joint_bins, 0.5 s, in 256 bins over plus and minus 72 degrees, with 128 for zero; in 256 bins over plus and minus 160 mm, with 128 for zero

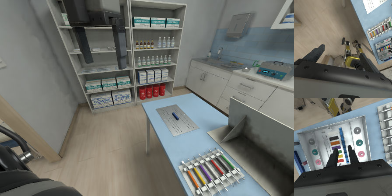R joints 93 87 -115 130 -87 73 -93, 250 -296 96, -20 22 -96, 74 67 0, 30. L joints -6 132 42 105 -39 103 -140, 306 263 473, 0 0 -100, 0 -100 0, 110. Torso joints 481. Base. Camera 119 40 533, 74 38 -55, 46 -89 0

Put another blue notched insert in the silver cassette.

128 128 128 128 128 128 128 70 128 128 128 128 128 128 128 255 128 128 128 119
